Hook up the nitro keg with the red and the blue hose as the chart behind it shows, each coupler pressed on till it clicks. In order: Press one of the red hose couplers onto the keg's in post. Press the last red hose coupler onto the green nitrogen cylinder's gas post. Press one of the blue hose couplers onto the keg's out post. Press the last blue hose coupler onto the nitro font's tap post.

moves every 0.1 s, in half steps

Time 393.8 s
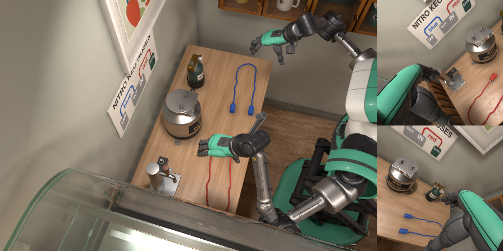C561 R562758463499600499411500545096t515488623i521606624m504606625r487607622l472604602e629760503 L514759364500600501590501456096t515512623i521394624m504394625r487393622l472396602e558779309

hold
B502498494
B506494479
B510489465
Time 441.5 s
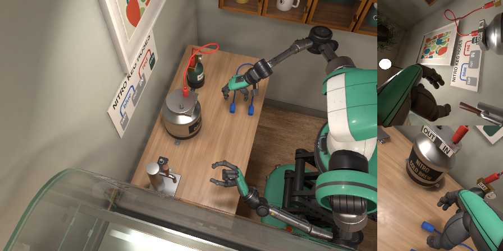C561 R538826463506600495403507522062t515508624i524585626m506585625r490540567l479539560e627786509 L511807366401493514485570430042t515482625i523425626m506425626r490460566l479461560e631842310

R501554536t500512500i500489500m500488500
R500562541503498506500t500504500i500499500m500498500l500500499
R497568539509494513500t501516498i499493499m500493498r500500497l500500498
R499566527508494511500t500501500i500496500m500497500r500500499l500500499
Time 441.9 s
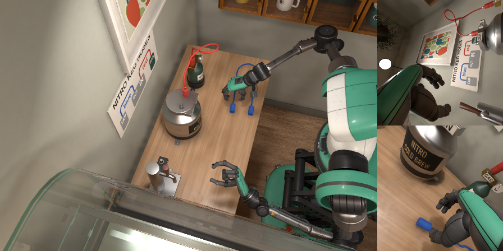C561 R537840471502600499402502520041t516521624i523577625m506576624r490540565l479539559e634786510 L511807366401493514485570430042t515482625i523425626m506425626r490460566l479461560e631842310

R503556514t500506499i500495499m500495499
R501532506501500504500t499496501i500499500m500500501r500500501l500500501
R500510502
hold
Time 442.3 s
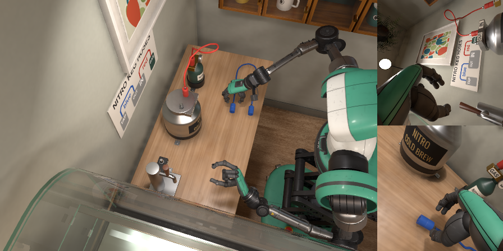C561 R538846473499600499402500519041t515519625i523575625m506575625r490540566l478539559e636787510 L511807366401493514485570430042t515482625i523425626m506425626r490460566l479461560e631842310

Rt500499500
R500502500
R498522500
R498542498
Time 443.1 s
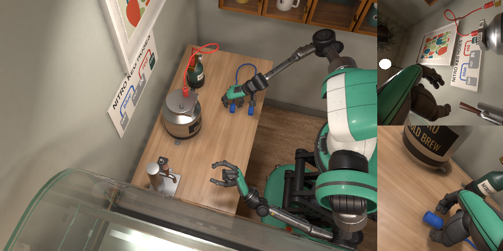C561 R537858473500600499402500520042t515519625i523575625m506575625r490540566l478539559e635791509 L511807366401493514486570430042t515482625i523425626m506425626r490460566l479461560e631842310

R500520500
hold
hold
Rt500503500i500498500m500497500
Rt500506500i500496500m500495500
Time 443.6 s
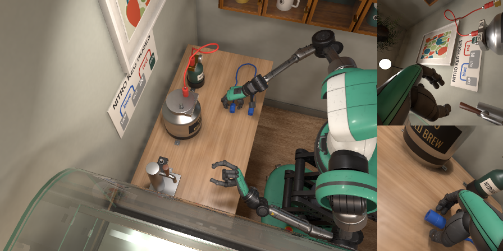C561 R537859473499600499402499520041t515519625i523574625m506575625r490540566l478539559e635792509 L511807366401493514485570430042t515482625i523425626m506425626r490460566l479461560e631842310

hold
Rt500505500i500496500m501495500
Rt500504500i500496500m501495500
Rt500505500i500496500m500495500
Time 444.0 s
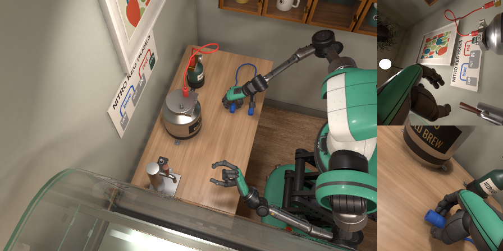C561 R537859473499600499402499520028t515525625i523569625m507568625r490540566l478539559e635792509 L511807366401493514485570430042t515482625i523425626m506425626r490460566l479461560e631842310

Rt500505500i500496500m500495500
Rt500505500i500496500m500495500
R500496500t500499500i500496501m500500499
R500478500i500496500m500500499
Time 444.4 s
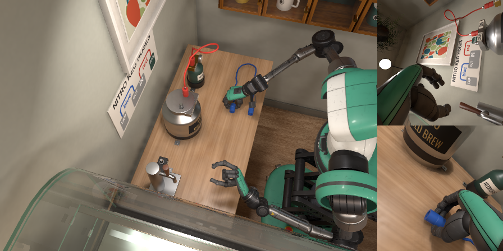C561 R537859473499600499402500520023t515527625i523565626m507565626r490540566l478539559e635792509 L511807366401493514485570430042t515482625i523425626m506425626r490460566l479461560e631842310

R500460498t501517495i499495498m499492497r500500499l501500499
R500454498t503533487i498489495m499485494r500500497l501500497
R500458498t505543480i498483493m499480491
R500474498t505540481i498481493r500500497
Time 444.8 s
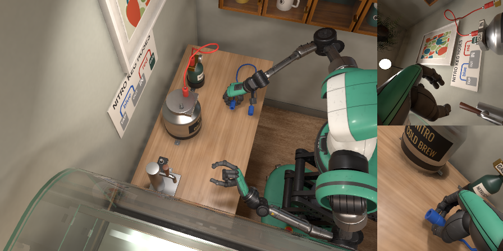C561 R537850472499600499402499520019t515530624i523565625m506564625r490540563l479539557e635789509 L511807366401493514485570430042t515482625i523425626m506425626r490460566l479461560e631842310

R500490500t504538482r500500497l501500498
Rl501500498
Rr500500497l500500498
R498496498502500500500r500500497l500500498
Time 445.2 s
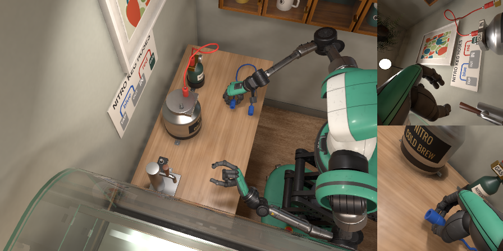C561 R537849473499600499402500520019t515531624i524564625m507564625r490540561l479539555e635789509 L511807366401493514485570430042t515482625i523425626m506425626r490460566l479461560e631842310

R492482489509496502500e485500499
R484466479517492505500t505538481m498479490r500501498l500501498e475504497
R480452469526490507500e464510495
R476442462531486510500
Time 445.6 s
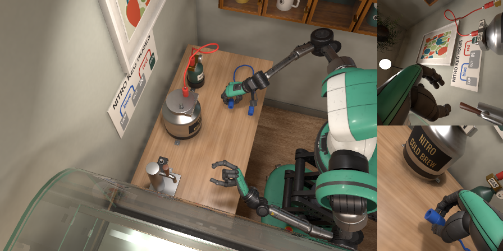C561 R534843469496599511401494514019t516531624i524564625m508564625r490540558l479540552e630790509 L511807366401493514485570430042t515482625i523425626m506425626r490460566l479461560e631842310

R474440458533486510500r500501499l500501499
R472436459533486510500
R472438461533486510500
R472440463533486510500t504538482r499501499l500501499
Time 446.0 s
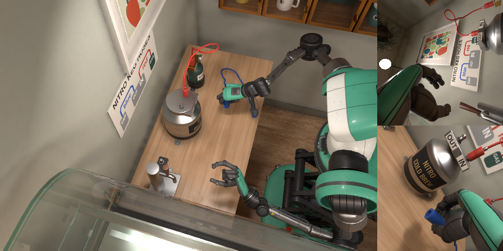C561 R527829462486593533401485501019t516531624i524564625m508564625r490541557l478541552e619794505 L511807366401493514486570430042t515482625i523425626m506425626r490460566l479461560e631842310

R474442462533486510500
R476442462533486510500
R474442462533486510500r500501499
R472442463533486510500
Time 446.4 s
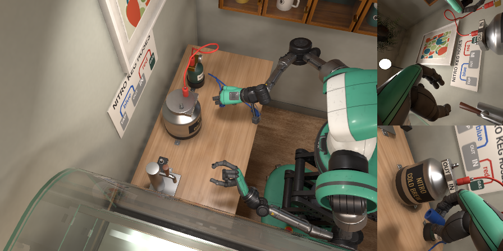C561 R521816454475582552403479487019t516531624i524564625m508564625r490542556l478542551e606794500 L511807366401493514486570430042t515482625i523425626m506425626r490460566l479461560e631842310

R472442463533486512500
R472444461533484512500e452480475
R470444461533486510500e452474475
R467446466533486510500
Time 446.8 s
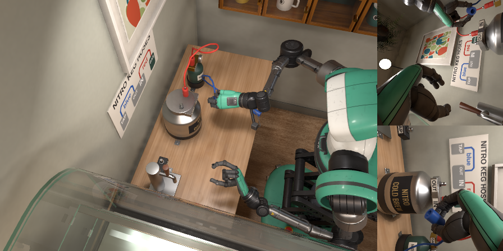C561 R514803447463565567407477471019t516531624i524564625m508564625r490543556l478542551e595790494 L511807366401493514486570430042t515482625i523425626m506425626r490460566l479461560e631842310

R463454468534488508500
R460460473534488508500
R455466476536490507500
R449470479536490507500
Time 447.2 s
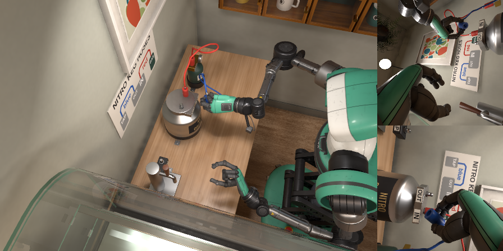C561 R505793441454544577411481458019t516531624i524564625m508564625r490543556l478542551e587786488 L511807366401493514486570430042t515482625i523425626m506425626r490460566l479461560e631842310

R444480483536492505500
R440488487536492505500
R437494488535494503500e474482472
R437496490535494503500
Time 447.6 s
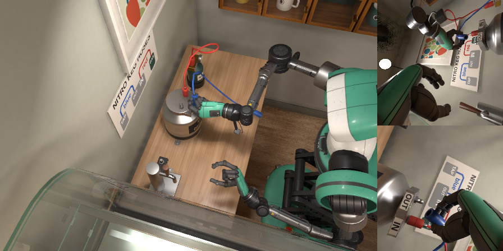C561 R492789438449521584414491450019t517531624i524564625m508564625r490543556l478542551e581783481 L511807366401493514486570430042t515482625i523425626m506425626r490460566l479461560e631843310

R438498494533494504500
R441504501529494502500
R454514513519496502500
R470520522510498500500
